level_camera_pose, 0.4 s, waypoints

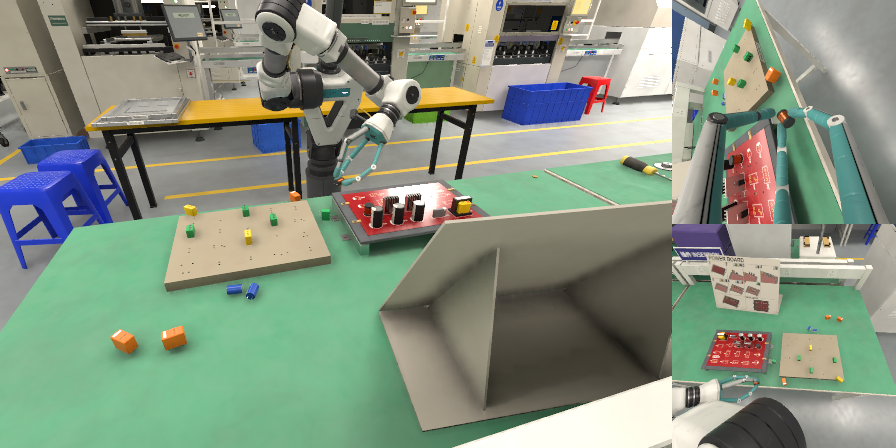R 15 369 826, -58 62 -52, 48 78 39, 21, tips 0 -22 200, 14 5 203, -13 3 202. Base. Camera 398, 0 53 85, 100 0 0
R504592456442562448548578539021t500500500i500500500m500500500 B500500500

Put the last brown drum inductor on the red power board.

R488583448447571454579562504006i486498496m512499497
